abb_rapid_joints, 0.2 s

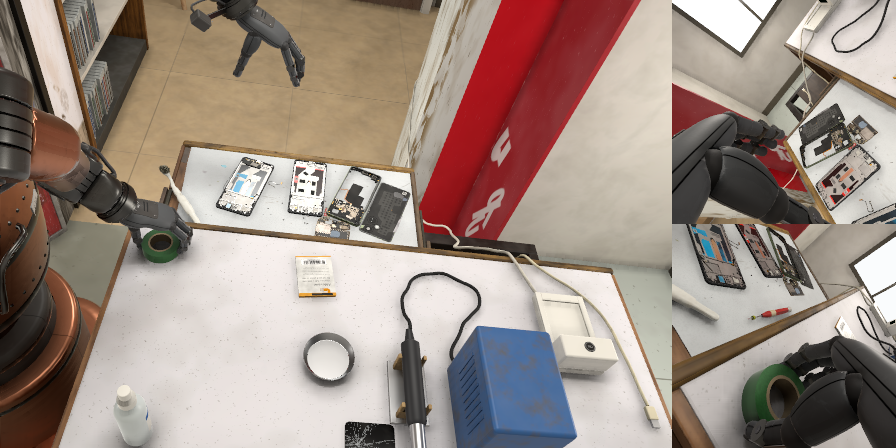R joints 3 67 20 126 -148 54 129, 409 12 84, 0 0 -100, 97 26 0, 52, tips 13 9 105, 18 72 105, 3 75 105, -11 71 102. L joints -11 30 -19 105 -34 10 23, 561 216 304, 0 0 -100, -100 0 0, 81, tips 13 10 103, 18 -89 104, 3 -89 105, -11 -90 102. Torso joints 190. Camera 607 -564 836, 11 66 -75, 99 1 15
T_ROB_R: MoveAbsJ [3.2,66.7,20.1,125.5,-148.3,54.0,129.1], vmax, fine, tool0;
T_ROB_R: g_MoveTo 52.3;
T_ROB_R: Set_thumb [13.0,8.5,104.6];
T_ROB_R: Set_index [18.0,72.2,105.4];
T_ROB_R: Set_middle [3.3,74.7,105.4];
T_ROB_R: Set_ring [-10.8,71.0,102.2];
T_ROB_L: MoveAbsJ [-11.2,29.5,-19.0,105.0,-33.7,9.5,22.5], vmax, fine, tool0;
T_ROB_L: g_MoveTo 80.6;
T_ROB_L: Set_thumb [12.6,10.3,103.3];
T_ROB_L: Set_index [17.8,-89.0,104.3];
T_ROB_L: Set_middle [3.3,-89.5,105.3];
T_ROB_L: Set_ring [-10.6,-90.1,102.1];
Set_torso [189.8];

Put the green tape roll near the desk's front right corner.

T_ROB_R: MoveAbsJ [3.2,66.8,20.1,125.4,-148.4,54.0,129.2], vmax, fine, tool0;
T_ROB_R: g_MoveTo 37.6;
T_ROB_R: Set_thumb [13.0,30.5,101.5];
T_ROB_R: Set_index [17.0,65.1,104.4];
T_ROB_R: Set_middle [3.3,67.7,104.4];
T_ROB_R: Set_ring [-8.8,67.0,102.2];
